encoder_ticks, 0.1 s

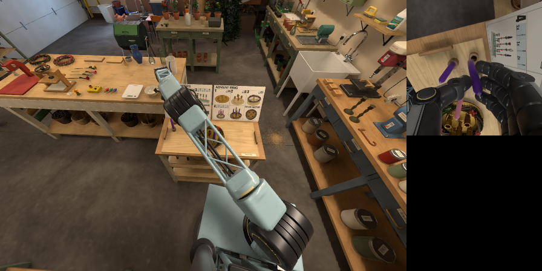R joints -54 70 -27 45 26 70 40, 715 649 204, 0 0 -100, 100 -9 0, 12, tips 0 -15 174, 30 10 176, 0 19 178, -30 13 176. Torso joints 706. Camera 9 221 966, 55 13 -83, 23 -97 0
1432,2841,1745,2555,2349,2842,2502,12,0,-15,174,30,10,176,0,19,178,-30,13,176,706

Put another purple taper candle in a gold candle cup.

1425,2802,1726,2564,2354,2878,2490,0,0,-12,173,30,10,176,0,12,176,-30,13,176,705
